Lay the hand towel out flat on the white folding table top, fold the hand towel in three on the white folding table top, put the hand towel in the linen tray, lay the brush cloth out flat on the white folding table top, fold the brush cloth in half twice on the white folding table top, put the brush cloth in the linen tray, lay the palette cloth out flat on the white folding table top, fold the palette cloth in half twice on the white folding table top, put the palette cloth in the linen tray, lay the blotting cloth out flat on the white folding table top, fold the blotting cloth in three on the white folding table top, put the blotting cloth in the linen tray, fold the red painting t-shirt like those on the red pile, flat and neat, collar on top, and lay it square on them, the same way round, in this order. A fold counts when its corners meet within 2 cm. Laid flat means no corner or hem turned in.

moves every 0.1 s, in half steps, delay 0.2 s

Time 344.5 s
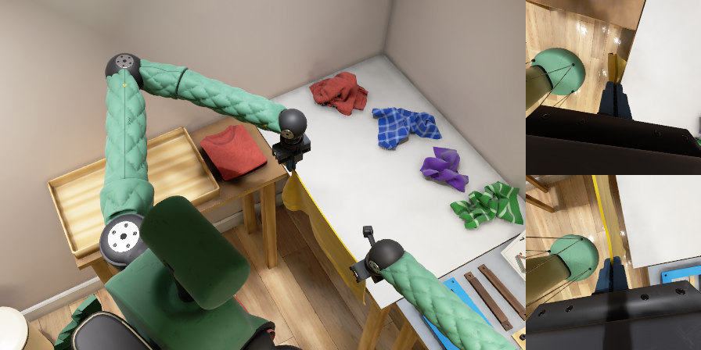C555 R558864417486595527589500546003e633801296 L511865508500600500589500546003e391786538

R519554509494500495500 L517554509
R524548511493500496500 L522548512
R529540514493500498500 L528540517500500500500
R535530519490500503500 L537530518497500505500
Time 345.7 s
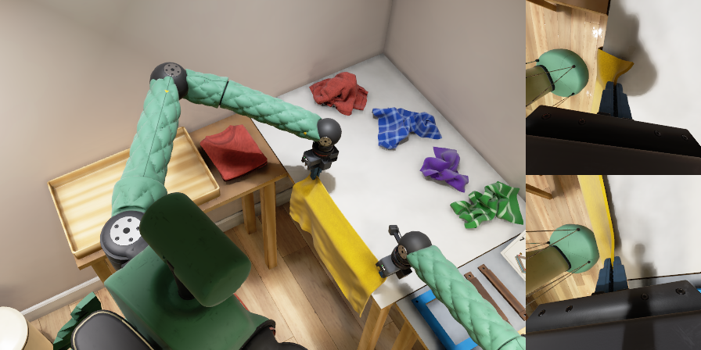C555 R579890428475596509587518545003e634808307 L532890518484598492587518546003e421796540

R550508527487500512500 L550508529492500515500e593516482
R550506527489498512500e504510547 L550506529494500514500
R549506525491498511500 L548504527495500512500
R552502528490498509500 L550502527495500512500
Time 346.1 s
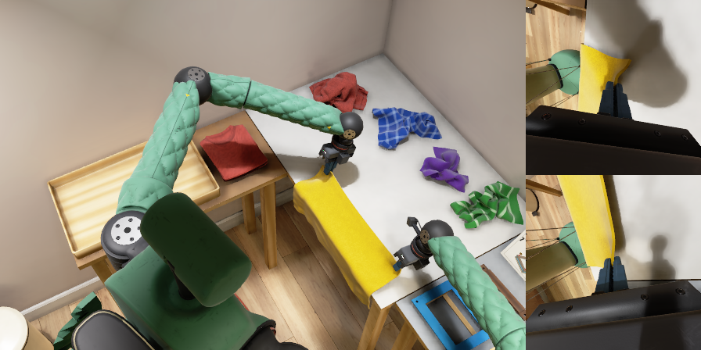C555 R590893434465594501585531543003e634811313 L544893524473595485584531544003e439799537

R550510527488498510500 L549508525493500512500
R552506528488498510500 L552506526493502512500
R552508528490498509500e497514566 L550506529493502512500
R550508529490498509500 L550506529494500514500
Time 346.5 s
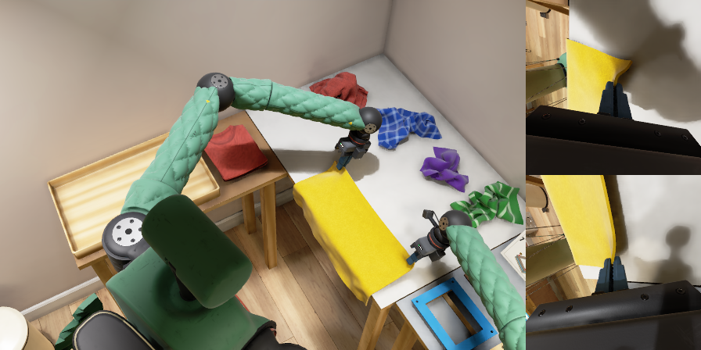C555 R602895440457590494581541542003e634812321 L555894530464591481581541543003e455802532

R550506529489498512500 L548506529496500514500
R547506525489498512500 L546506528495500512500
R545506524490498509500 L543506525495500512500
R540508521493498506500 L540508521495502510500
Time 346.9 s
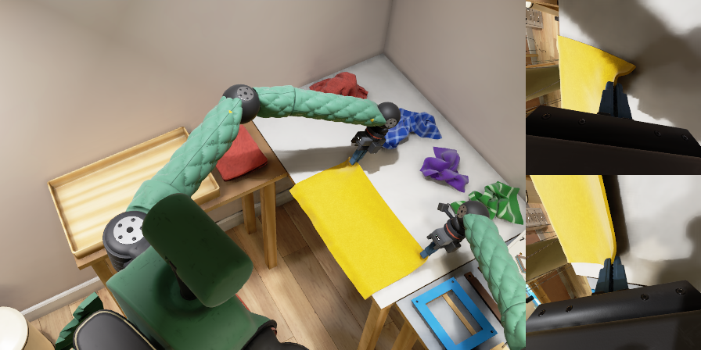C555 R613897446450585486576551539003e634814331 L567896536455586476576551540003e473807524

R537510518495500506500e491516559 L537510520498502507500
R534510515497500503500 L530514518499500504500
R530510516497500503500 L525514515499500504500
R525508513499500502500 L516510510499502504500
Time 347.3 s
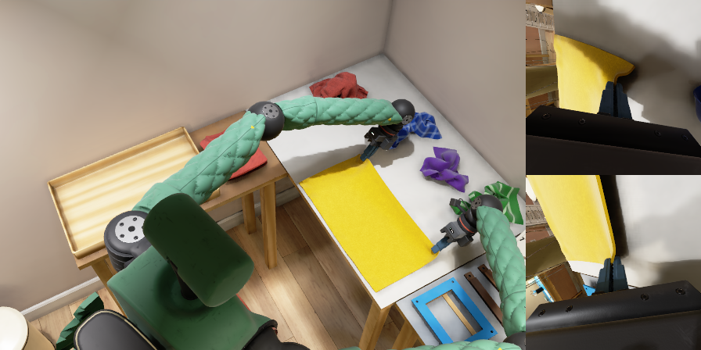C555 R623900451445581481572558537003e633817340 L576899542449581473572558538003e490814513

R520508511499500502500 L506504500499502504500
R517506509
R511504507498500501500 L486496489
hold
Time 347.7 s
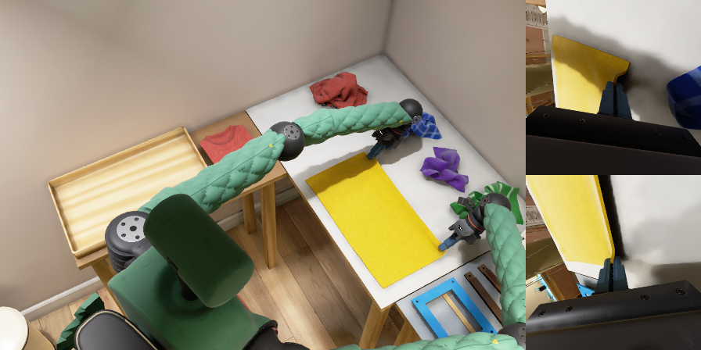C555 R629902454442579480571560536003e631819346 L582902545446579472570561537003e504821499

hold
R498496499500498500500
hold
hold
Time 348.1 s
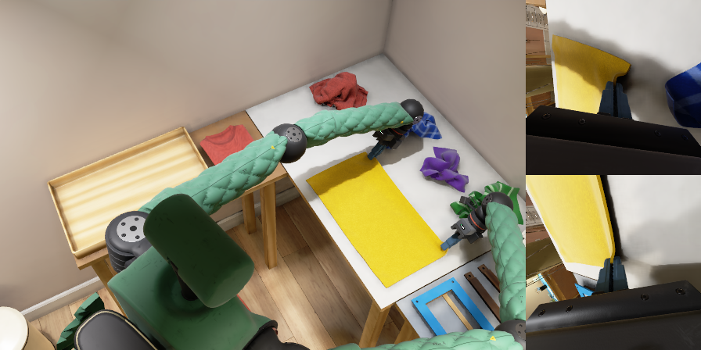C555 R630903455442579480571561536003e631820348 L582902545446579472570561537003e504821499

hold
hold
R498494501
hold
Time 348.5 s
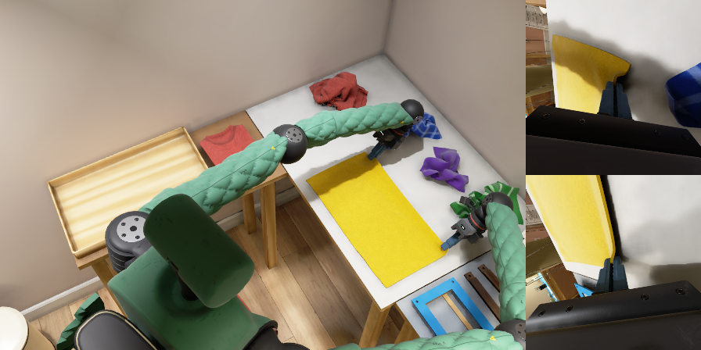C555 R631903455442579480570561536003e631820348 L582902544446579472570561537003e504821499

hold
hold
R498496501500500500517 L490498495503500495517
L490496495505500488500
L489494497506500486500
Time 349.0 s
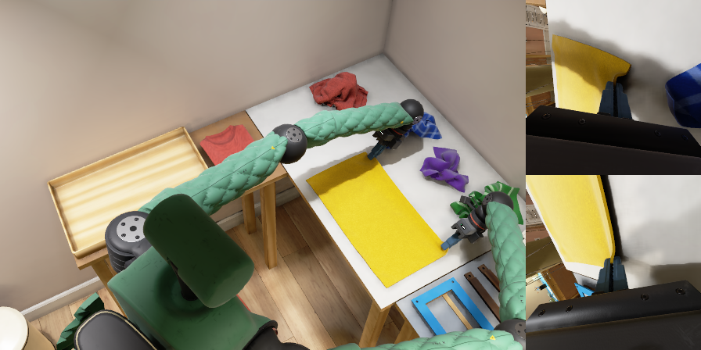C555 R631903455442579480570561536003e631820348 L582902544446579472570561537003e504821499

R503490503501500496500 L499492502507498483500
R517486507503500491500 L512492507509498481500
R527484513507500488500 L519490509511500480500
R525484515509500487504e495492526 L522488510511500480504
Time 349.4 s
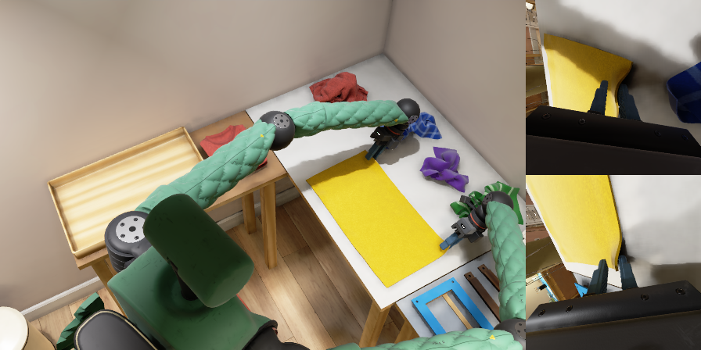C555 R631902456443580480571560536020e631819348 L582901545454585476576552539020e495816509

R522480512508500485500 L517482509510500478500
R518472511507500481512 L513476509510500478509
R511464507507498475500 L508468506510500478500
R504456505505496469508 L505456503510500478508
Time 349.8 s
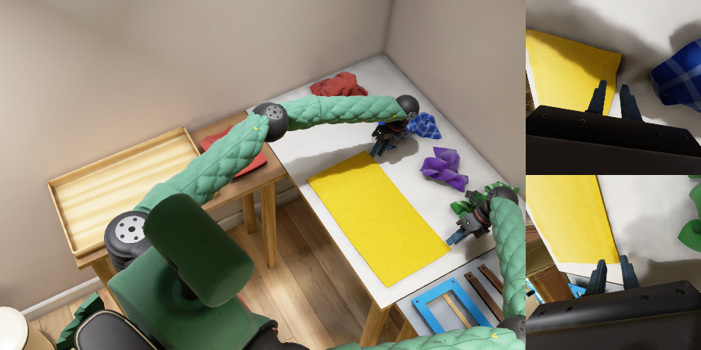C555 R637900459451585484576551540024e632815348 L587899547467593483582538543024e490811513

R502454501505494469500 L498454501509502481500
R501456502506490471500e501466504 L496458501509504483500
R502470499506484479500 L485472500505512488500
R501482502507474489504 L473484500500524492504
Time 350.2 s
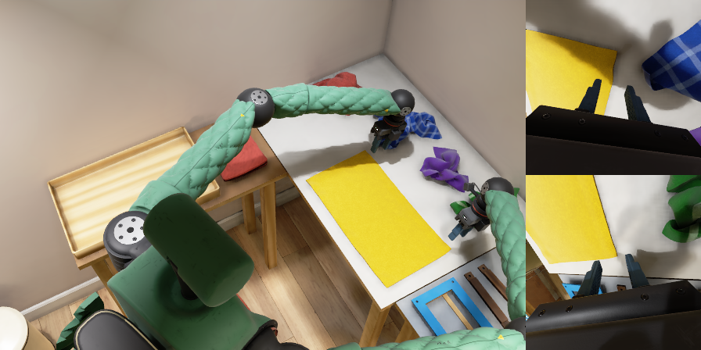C555 R639892460469594487584533544041e633808344 L589892548481598490587521544041e480804521

R500492500505468496500 L465490500498530494500
R500490500506466498500 L465490500499530496500
R498490501506466498500 L462490499499530496500
R496490499506466498504e496502522 L462490499499530496504
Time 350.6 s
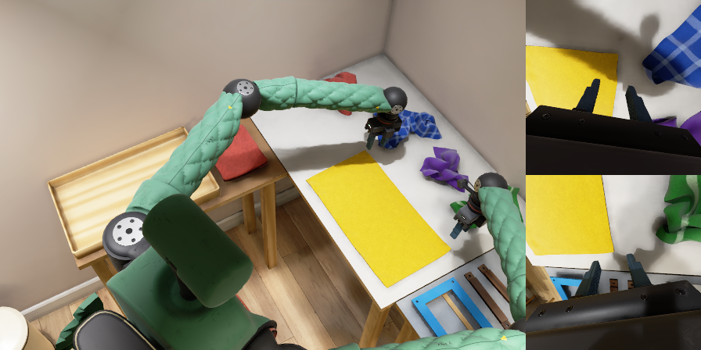C555 R640888460481597488578523559045e633804343 L585888548487599494594514531045e471800526

R496490501506466498500 L462490499499530496500
R499488502508466498500 L464490498499530496500
R498492501506466498500 L466494498499530496500
R498492501506468498504 L466492500499530496504
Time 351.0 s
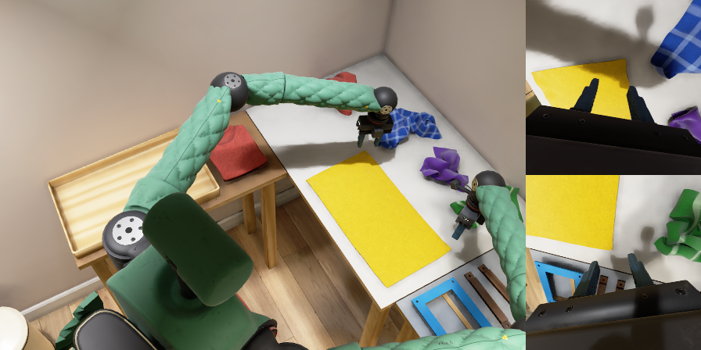C555 R640886460485598488560519577049e634802343 L577887548489599497599512509049e462797530

R496490501506468498500 L465492500499532496500
R496490501508466498500e498500515 L463490503499532496500
R496490501507466496500 L463490501499530496500e477504507
R500490500505466496505 L463492501499530496505
